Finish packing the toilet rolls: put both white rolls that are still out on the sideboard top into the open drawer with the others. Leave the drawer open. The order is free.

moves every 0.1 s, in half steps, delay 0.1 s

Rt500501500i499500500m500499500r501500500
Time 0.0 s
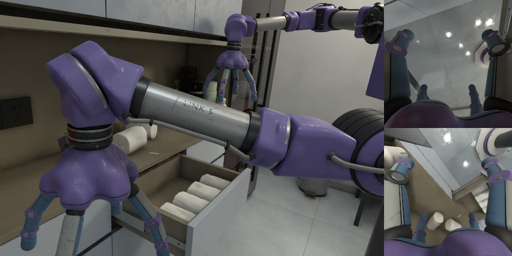C517 R545548535500600500460500409196t500390679i609500679m500609679r391500679 L468581343500600500504500600196t500610679i610500679m500390679r390500679

R485504492495500507500t500512500i488500500m500488500r512500500
R459512477484500518500
R441520466478500527500t500510499i489500499m500489499r511500499
R434524459476500532500t500506499i490500499m500490499r510500499
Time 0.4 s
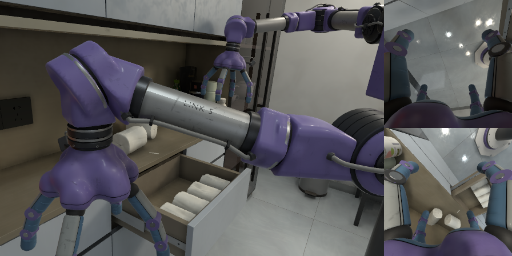C517 R538550531490599491460488409175t500403679i597500679m500597679r403500679 L468581343500600500504500600196t500610679i610500679m500390679r390500679

R433526457476500534500t500505500i489500500m500489500r511500500
R434528459479502535500t500506500i488500500m500488500r512500500
R436530460479502535500t500507500i489500500m500489500r511500500
R440530464477500536500t500508500i495500500m500495500r505500500
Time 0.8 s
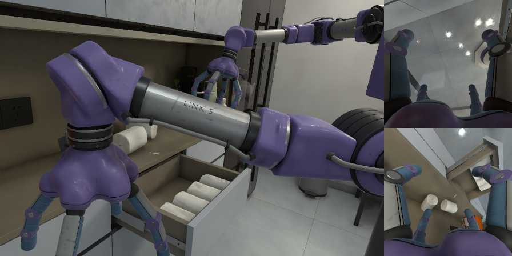C517 R525555522467591476465465413153t500411679i583500679m500583679r417500679 L468581343500600500504500600196t500610679i610500679m500390679r390500679

R448528471477500536500t500508500i496500500m500496500r504500500
R453524482478502533500t500503500i498500500m500498500r502500500
R460522487480504533500t500507501i482500500m500482500r518500500
R466524491480504533500t500503500i499500500m500499500r501500500
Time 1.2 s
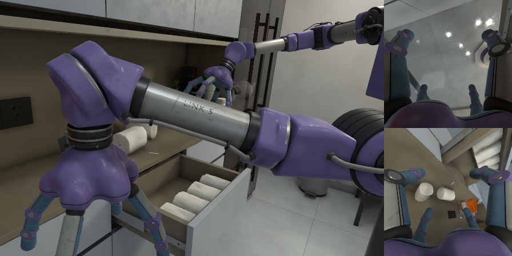C517 R515560517448577463475445420139t500418679i576500679m500576679r424500679 L468581343500600500504500600196t500610679i610500679m500390679r390500679

R475522493482504531500t500503500
R483518494485506526500
R489514495489506522500
R491512495491506519500
